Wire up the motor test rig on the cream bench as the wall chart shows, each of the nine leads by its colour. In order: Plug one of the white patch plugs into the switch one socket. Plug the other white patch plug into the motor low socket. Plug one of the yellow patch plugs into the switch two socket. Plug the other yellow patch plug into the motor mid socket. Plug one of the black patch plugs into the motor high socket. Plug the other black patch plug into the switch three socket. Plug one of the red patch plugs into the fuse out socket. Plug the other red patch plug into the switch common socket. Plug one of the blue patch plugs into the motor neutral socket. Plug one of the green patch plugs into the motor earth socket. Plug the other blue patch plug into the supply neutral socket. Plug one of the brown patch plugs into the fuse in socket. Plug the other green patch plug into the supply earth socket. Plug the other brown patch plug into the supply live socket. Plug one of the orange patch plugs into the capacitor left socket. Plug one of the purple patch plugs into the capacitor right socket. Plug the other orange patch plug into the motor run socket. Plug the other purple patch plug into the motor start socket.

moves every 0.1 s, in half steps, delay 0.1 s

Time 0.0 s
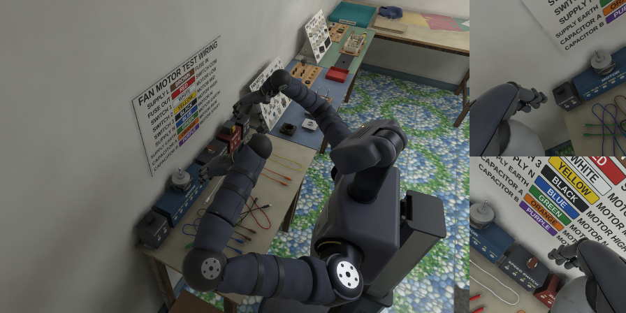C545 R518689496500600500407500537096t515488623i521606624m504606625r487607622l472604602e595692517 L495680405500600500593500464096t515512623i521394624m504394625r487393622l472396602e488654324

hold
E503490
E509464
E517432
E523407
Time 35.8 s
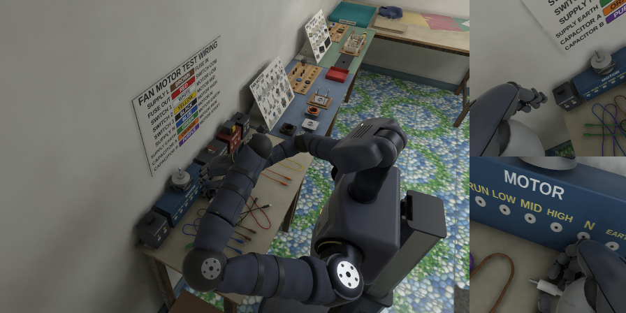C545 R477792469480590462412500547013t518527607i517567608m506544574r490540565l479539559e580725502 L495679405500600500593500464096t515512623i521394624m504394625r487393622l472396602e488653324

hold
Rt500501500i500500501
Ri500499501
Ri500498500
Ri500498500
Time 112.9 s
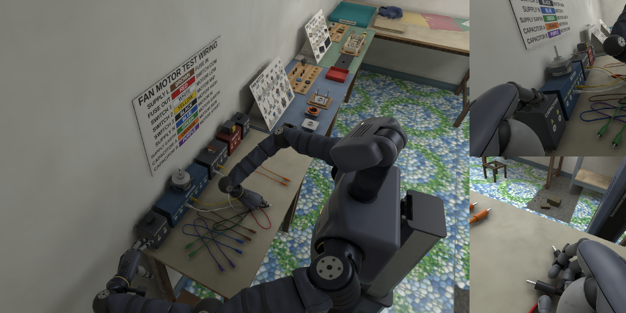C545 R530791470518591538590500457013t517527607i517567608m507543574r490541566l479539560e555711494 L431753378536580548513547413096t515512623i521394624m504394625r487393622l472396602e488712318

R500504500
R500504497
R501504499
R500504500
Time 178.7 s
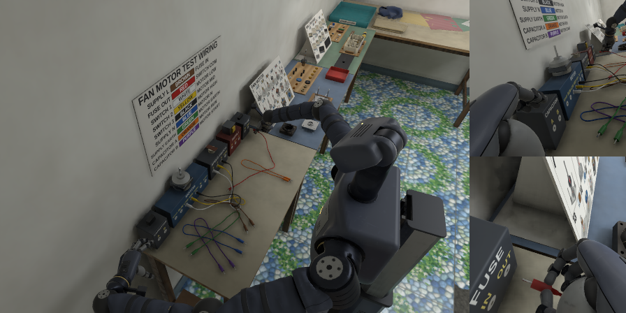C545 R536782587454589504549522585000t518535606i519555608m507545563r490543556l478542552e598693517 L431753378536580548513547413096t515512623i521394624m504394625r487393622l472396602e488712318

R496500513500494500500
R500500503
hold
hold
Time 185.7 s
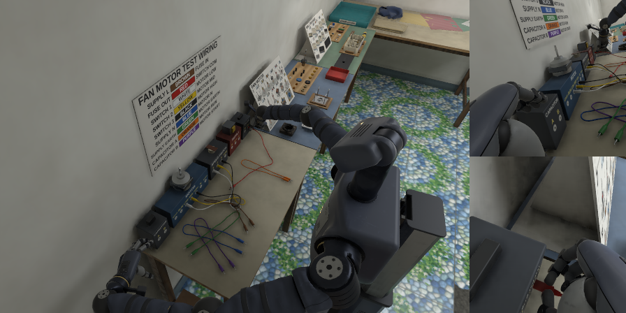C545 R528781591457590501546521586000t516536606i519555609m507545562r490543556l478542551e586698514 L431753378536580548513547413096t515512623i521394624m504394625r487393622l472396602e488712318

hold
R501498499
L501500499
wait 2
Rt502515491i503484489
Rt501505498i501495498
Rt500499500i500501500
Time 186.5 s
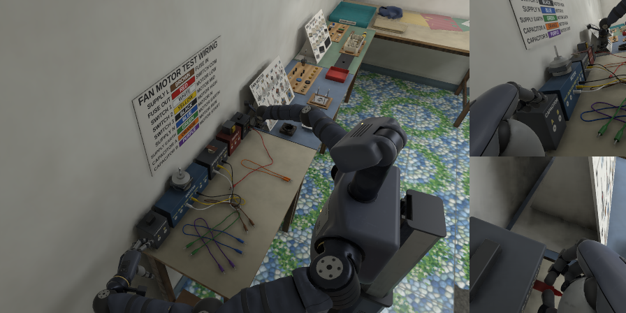C545 R528781591457590501546521586000t516536606i519555609m507545562r490543556l478542551e585698514 L431753378536580548513547413096t515512623i521394624m504394625r487393622l472396602e488712318

Rt500498500i499502500
Rt500496500i499503499
Rt500495500i499505499m500500501
Rt501492500i499511499m500499505r500500503l500499501
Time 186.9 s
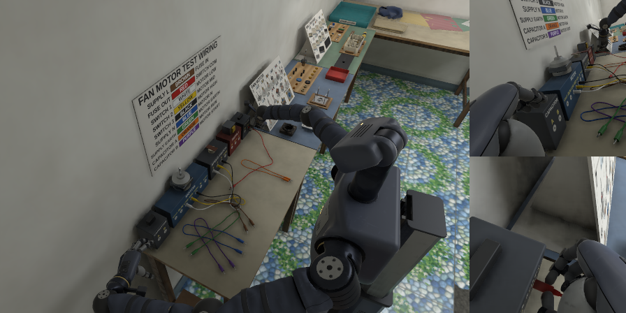C545 R528781591457590501546521586004t515532606i518558609m507545562r490543556l478542551e586698514 L431753378536580548513547413096t515512623i521394624m504394625r487393622l472396602e488712318

R500500500t501497500i499508499m500498507r500498506l501498505
Ri500504499m500498507r500499504l500498504
Rt501501500m499500506r500498506l500498506
Ri500499500m499501505r500498504l500499504
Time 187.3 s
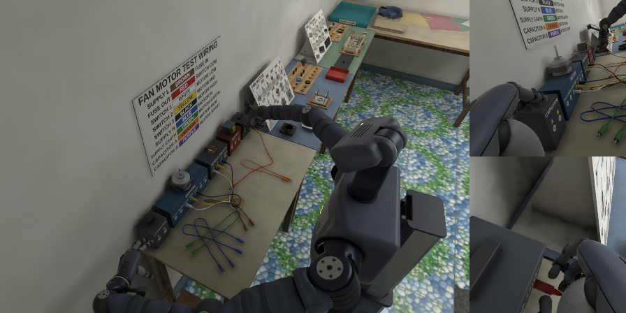C545 R528781591456590501546521586011t516528606i517566608m507542570r490542561l479540555e586698514 L431753378536580548513547413096t515512623i521394624m504394625r487393622l472396602e488712318

Rl501500504
Rr500500502
Rl500500501
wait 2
R509484495504500502500
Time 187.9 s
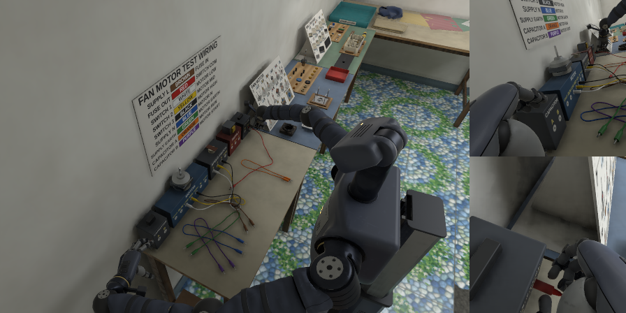C545 R528781591456590501546521586011t517528606i517566608m506543574r490540566l479539559e586698514 L431753378536580548513547413096t515512623i521394624m504394625r487393622l472396602e488712318

R517468486511500503500
R526458467513496499500
R527460447513492496500
R518472435509482497500
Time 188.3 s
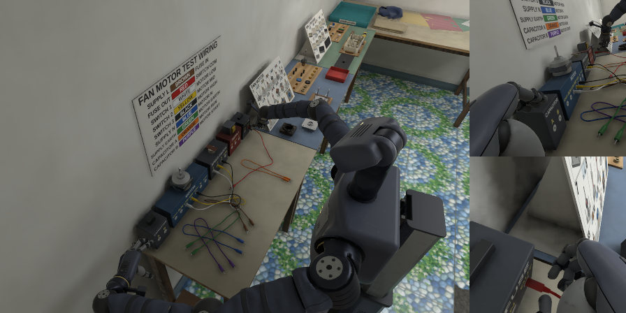C545 R531775588456590506545516588011t517528606i517566608m506543574r490540566l479539560e596691517 L431753378536580548513547413096t515512623i521394624m504394625r487393622l472396602e488712318

R509488428506472497500
R503496431504468499500
R499500435503468500500
R498500438500468500500
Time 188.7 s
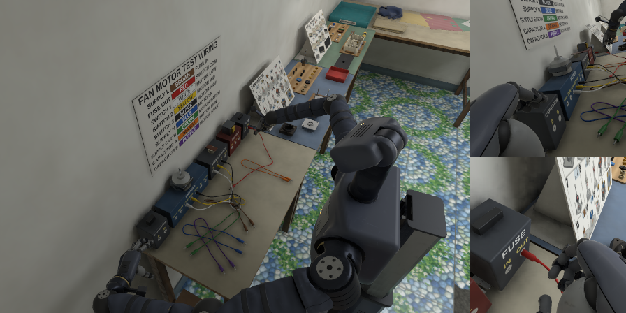C545 R534771573457590504529509595011t517528606i517566608m506543574r490540566l479539560e611686518 L431753378536580548513547413096t515512623i521394624m504394625r487393622l472396602e488712318

R496500438500468500500
R493498438501468499500
R490498438501468499500
R484498437501468501500
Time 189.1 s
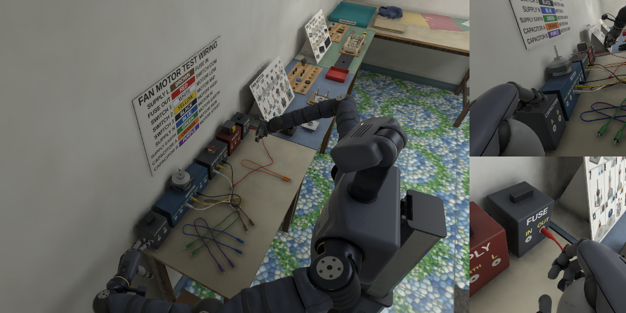C545 R533771559458590495505508600011t517528606i517566608m506543574r490540566l479539560e619686517 L431753378536580548513547413096t515512623i521394624m504394625r487393622l472396602e488712318

R477500436501468501500
R472504433503468500500
R469506430503468500500
R468510426501468501500
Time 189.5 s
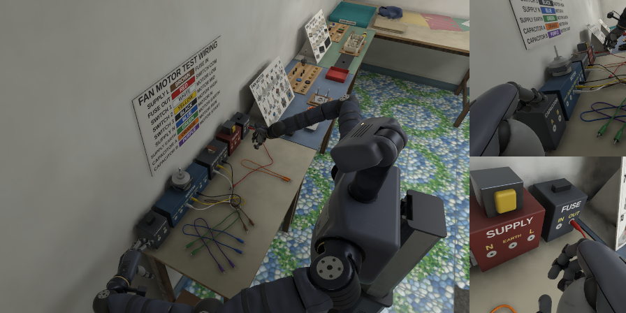C545 R528771544460591487481506598011t517528606i517566608m506543574r490540566l479539560e622686516 L431753378536580548513547413096t515512623i521394624m504394625r487393622l472396602e488712318

R468512423503468503500
R469516424504468502500
R468518426501470501500
R466522427501472501500
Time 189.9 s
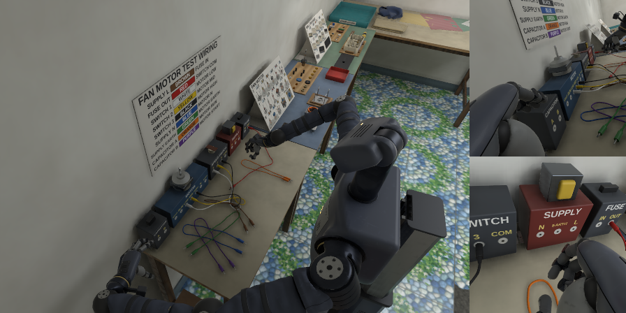C545 R522774527463591480458503591011t517528606i517566608m506543574r490540566l479539560e618687517 L431753378536580548513547413096t515512623i521394624m504394625r487393622l472396602e488712318

R466526427501472501500
R468526426501472501500
R469526427501474501500
R473524434501476501500e475532497
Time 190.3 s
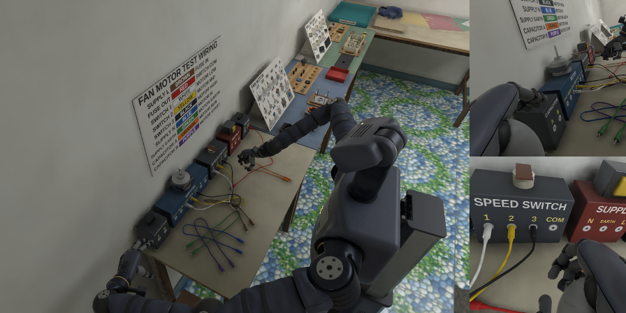C545 R514779511467591473439502579011t517528606i517566608m506543574r490540566l479539560e610690517 L431753378536580548513547413096t515512623i521394624m504394625r487393622l472396602e488712318

R478520446501480501500e490538496
R487516463501488501500e493530496
R489508477501492501500e494520497
R493502487
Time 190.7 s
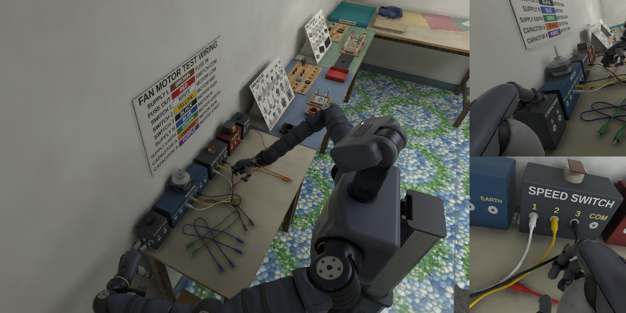C545 R510784499471591470428500570011t517528606i517566608m506543574r490540566l479539560e606697517 L431753378536580548514547413096t515512623i521394624m504394625r487393622l472396602e488712318

hold
hold
hold
R501502501
R501508501
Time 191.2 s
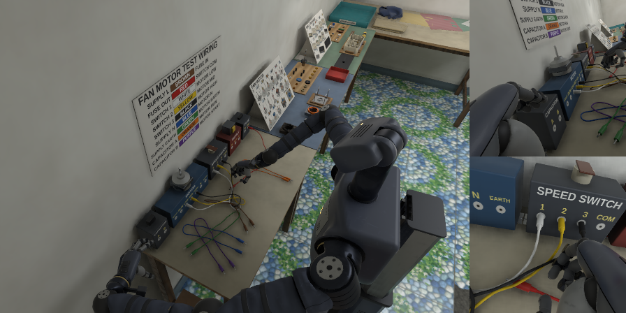C545 R509784497471591470427500569011t517528606i517566608m506543574r490540566l479539560e606698517 L431753378536580548513547413096t515512623i521394624m504394625r487393622l472396602e488712318

R500510503e506514497
R500510503e507516496
R503510503499500501500e506512497
R503510503e506512497
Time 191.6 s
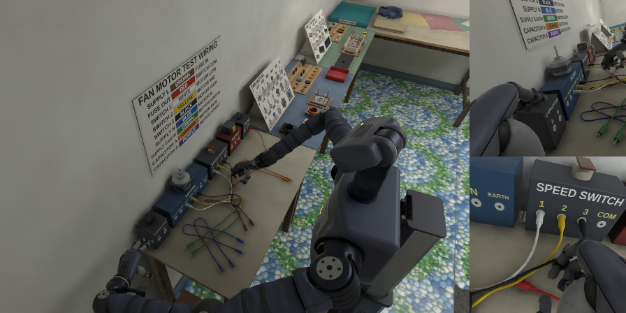C545 R509786498471591470427500569011t517528606i517566608m506543574r490540566l479539560e606701516 L431753378536580548514547413096t515512623i521394624m504394625r487393622l472396602e488712318

R501510504e506514497
R501510504e503512497
R500510503e503510497
R500510503e503510497
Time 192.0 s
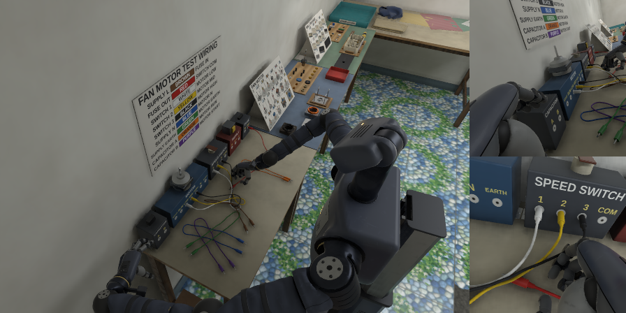C545 R509788498471590469427500568011t517528606i517566608m506543574r490540566l479539560e608703515 L431753378536580548513547413096t515512623i521394624m504394625r487393622l472396602e488712318

R501510501e503510497
R499508499e500510497
R494506494e497510497
R493506493e496512496
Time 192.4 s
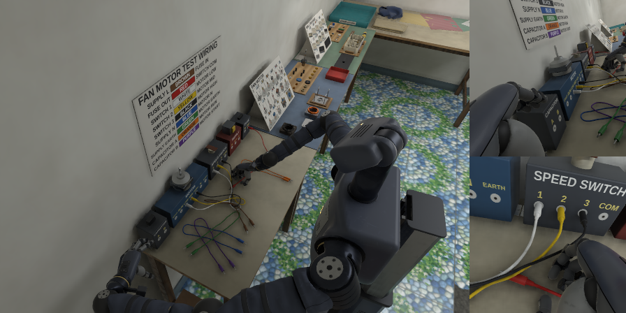C545 R509790499471590469427500568011t517528606i517566608m506543574r490540566l479539560e608705515 L431753378536580548513547413096t515512623i521394624m504394625r487393622l472396602e488712318

R493504493e494510497
R493502493e493508498
R492500491e493506498
R490500490
